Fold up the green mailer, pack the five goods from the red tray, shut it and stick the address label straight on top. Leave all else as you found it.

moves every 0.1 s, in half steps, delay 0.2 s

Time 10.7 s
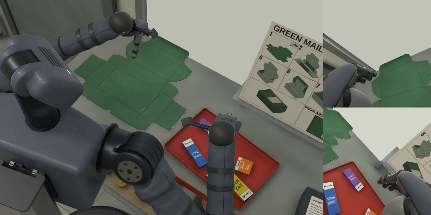C556 R549783410500600500536500593096t515488623i521606624m504606625r487607622l472604602e536779321 L486781508500600500464500407096t515512623i521394624m504394625r487393622l472396602e402762473

hold
B500500502
B500500508
B500500517
B500500526
L496500501 B500500534
R497500503 B500500542
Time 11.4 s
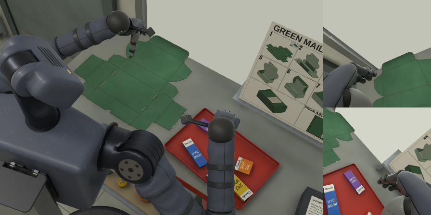C556 R547783414500600500533500594096t515488623i521606624m504606625r487607622l472604602e537779324 L481781509500600500467500406096t515512623i521394624m504394625r487393622l472396602e400762473

B500500549
L498500501 B500500555
B500500561
B500500567
R498498501 B500500572
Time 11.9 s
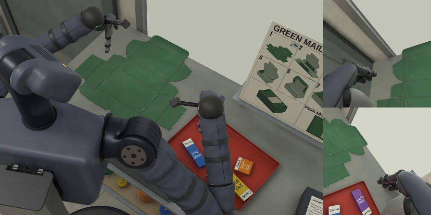C556 R537783434500600500516500599096t515488623i521606624m504606625r487607622l472604602e543779342 L455781516500600500484500401096t515512623i521394624m504394625r487393622l472396602e382762466

L497500499 B500500576
B500500579
B500500582
B500500583
B500500584
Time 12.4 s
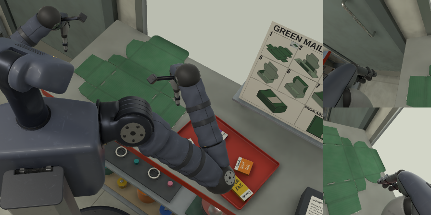C556 R513783461500600500488500599096t515488623i521606624m504606625r487607622l472604602e545779373 L412782517500600500512500401096t515512623i521394624m504394625r487393622l472396602e357762450

B500500584
B500500583
B500500581
B500500578
B500500574
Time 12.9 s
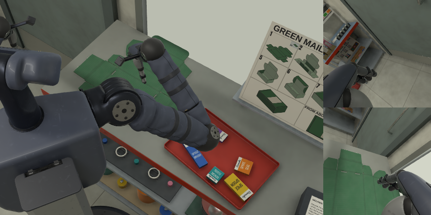C556 R480783482500600500458500591096t515488623i521606624m504606625r487607622l472604602e537779408 L366782504500600500542500409096t515512623i521394624m504394625r487393622l472396602e335762423

B500500570
B500500565
B500500559
B500500552
R502500499 B500500545
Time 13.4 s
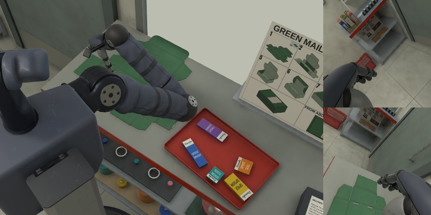C556 R448783491500600500436500577096t515488623i521606624m504606625r487607622l472604602e522779436 L332782483500600500564500423096t515512623i521394624m504394625r487393622l472396602e323762395

B500500537
L503498501 B500500529
R502500499 B500500521
L501500502 B500500513
R503500501 L501500504 B501500505
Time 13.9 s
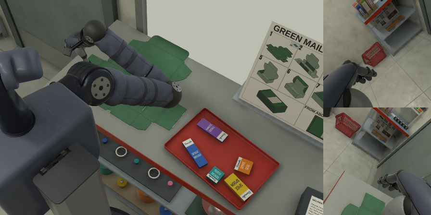C556 R430783492500600500425500567096t515488623i521606624m504606625r487607622l472604602e510779449 L317781467500600500575500433096t515512623i521394624m504394625r487393622l472396602e319762378

B509500501
B523500499
B538500498
L490508506 B549500498
B556500498
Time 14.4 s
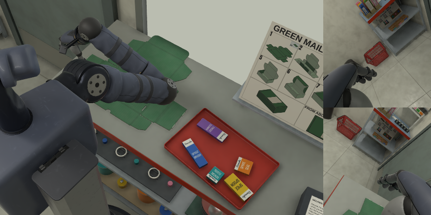C556 R425782495499600500424499565096t515488623i521606624m504606625r487607622l472604602e504779453 L312780469499600500576501435096t515512623i521394624m504394625r487393622l472396602e316762378

B558500498
B554500498
B546500499
B534500499
B519500500
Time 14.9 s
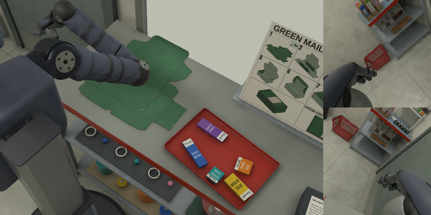C556 R402783516500600500425500566096t515488623i521606624m504606625r487607622l472604602e483779472 L289782490500600500575500434096t515512623i521394624m504394625r487393622l472396602e295762398

B506500498
B500500494
B499500487
R502500499 B499500479
L498504505 B500500471
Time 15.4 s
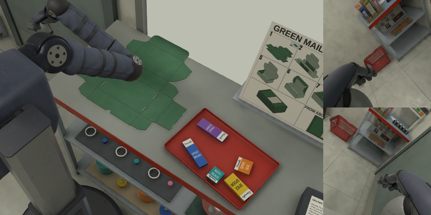C556 R399783520500600500426500567096t515488623i521606624m504606625r487607622l472604602e477779477 L286781496500600500574500433096t515512623i521394624m504394625r487393622l472396602e288762405

B500500464
R502500499 B500500458
L504498499 B500500452
R504498499 B500500446
L501500502 B500500441
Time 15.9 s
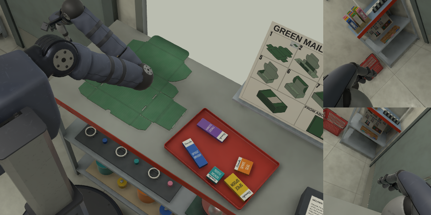C556 R415783519500600500435500576096t515488623i521606624m504606625r487607622l472604602e486779468 L299781509500600500565500424096t515512623i521394624m504394625r487393622l472396602e290762417

B500500436
B500500431
B500500427
R503500497 B500500423
B500500420
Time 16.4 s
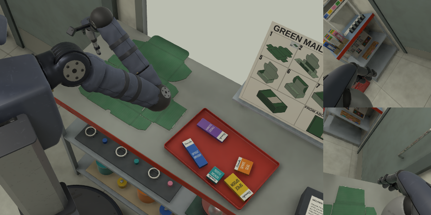C556 R444783512500600500454500589096t515488623i521606624m504606625r487607622l472604602e501779446 L329782530500600500546500411096t515512623i521394624m504394625r487393622l472396602e298762441

B500500418
L502500499 B500500417
B500500415
B500500414
B500500415
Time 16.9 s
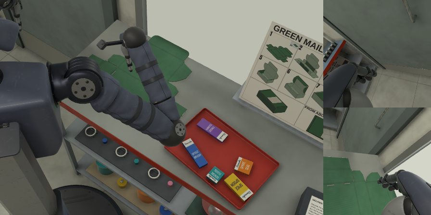C556 R477783492500600500483500599096t515488623i521606624m504606625r487607622l472604602e511779413 L374781544500600500517500401096t515512623i521394624m504394625r487393622l472396602e317762469

B500500416
B500500417
B500500418
B500500421
B500500425
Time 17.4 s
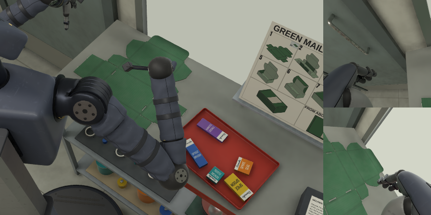C556 R504783463500600500514500599096t515488623i521606624m504606625r487607622l472604602e512779377 L422782544500600500486500401096t515512623i521394624m504394625r487393622l472396602e345762490

B500500429
B500500433
L496500501 B500500438
B500500443
R499500503 B500500449
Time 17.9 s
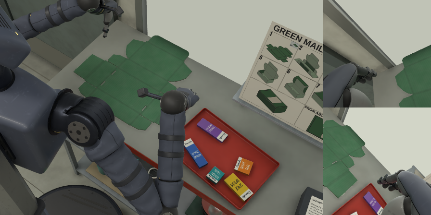C556 R519783432500600500540500592096t515488623i521606624m504606625r487607622l472604602e503779346 L461781532500600500460500408096t515512623i521394624m504394625r487393622l472396602e373762501

B500500455
B500500462
L498498501 B500500468
B500500475
B500500482
